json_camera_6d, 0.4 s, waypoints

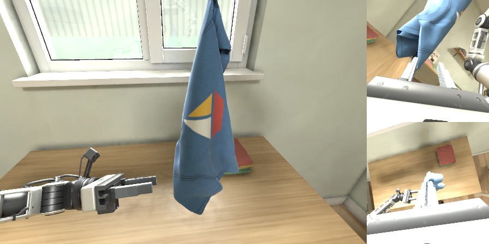R 45 -202 254, -5 52 85, 99 -5 9, 3. L -77 140 379, 99 -13 2, 0 -9 -100, 47. Base. Head -6 29. Camera 1361, 0 -88 -48
{"right": {"position": [0.045, -0.202, 0.254], "rotation": [-0.090, -0.851, 0.517, 0.995, -0.051, 0.090], "gripper": 0.003}, "left": {"position": [-0.077, 0.140, 0.379], "rotation": [-0.131, -0.987, 0.090, 0.005, -0.091, -0.996], "gripper": 0.047}, "base": [0.000, 0.000, 0.000], "head": [-0.098, 0.498]}

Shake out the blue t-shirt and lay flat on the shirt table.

{"right": {"position": [0.045, -0.202, 0.254], "rotation": [-0.091, -0.852, 0.516, 0.995, -0.050, 0.092], "gripper": 0.005}, "left": {"position": [-0.062, 0.140, 0.392], "rotation": [-0.114, -0.959, 0.259, -0.161, -0.239, -0.958], "gripper": 0.047}, "base": [0.000, 0.000, 0.000], "head": [-0.098, 0.499]}
